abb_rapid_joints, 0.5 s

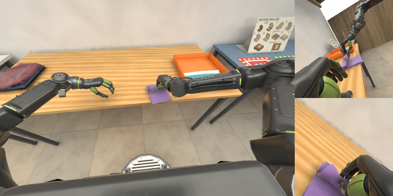R joints 96 43 -118 117 21 -57 101, 532 -121 72, 30 10 -95, 94 11 31, 0, tips 17 43 122, 21 59 126, 4 57 125, -13 54 122, -28 55 109. L joints 61 55 -68 81 142 -63 -71, 485 182 92, -9 -53 -84, -25 83 -50, 31, tips 15 -24 124, 21 -70 125, 4 -70 125, -13 -70 122, -28 -73 109. Torso joints 364. Base. Head -5 52. Camera 98 -6 526, 61 -6 -79, -9 -100 0
T_ROB_R: MoveAbsJ [96.3,42.5,-117.7,117.3,20.5,-57.4,101.0], vmax, fine, tool0;
T_ROB_R: g_MoveTo 0.4;
T_ROB_R: Set_thumb [17.0,42.9,121.6];
T_ROB_R: Set_index [21.4,59.5,125.7];
T_ROB_R: Set_middle [4.1,57.3,124.6];
T_ROB_R: Set_ring [-12.7,53.9,122.1];
T_ROB_R: Set_little [-27.7,55.2,109.1];
T_ROB_L: MoveAbsJ [60.6,55.4,-67.6,80.9,142.2,-62.6,-71.0], vmax, fine, tool0;
T_ROB_L: g_MoveTo 30.8;
T_ROB_L: Set_thumb [15.0,-24.0,124.3];
T_ROB_L: Set_index [20.9,-69.6,125.0];
T_ROB_L: Set_middle [4.2,-70.0,125.0];
T_ROB_L: Set_ring [-12.6,-70.4,121.6];
T_ROB_L: Set_little [-27.7,-72.6,109.0];
Set_torso [364.1];
Set_base [0.0,0.0,0.0];
Set_head [-5.1,51.9];

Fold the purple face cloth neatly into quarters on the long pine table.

T_ROB_R: MoveAbsJ [93.9,43.1,-117.7,118.6,15.9,-59.0,103.0], vmax, fine, tool0;
T_ROB_R: g_MoveTo 0.0;
T_ROB_R: Set_thumb [16.6,54.7,116.7];
T_ROB_R: Set_index [20.5,47.6,121.6];
T_ROB_R: Set_middle [4.6,54.1,122.6];
T_ROB_R: Set_ring [-12.7,53.7,122.0];
T_ROB_R: Set_little [-27.6,55.8,109.1];
T_ROB_L: g_MoveTo 30.7;
T_ROB_L: Set_thumb [15.1,-23.7,124.4];
T_ROB_L: Set_index [20.9,-69.1,125.1];
T_ROB_L: Set_middle [4.1,-70.5,125.0];
T_ROB_L: Set_ring [-12.7,-71.0,121.7];
T_ROB_L: Set_little [-27.6,-73.1,109.0];
Set_base [-0.1,0.0,0.0];
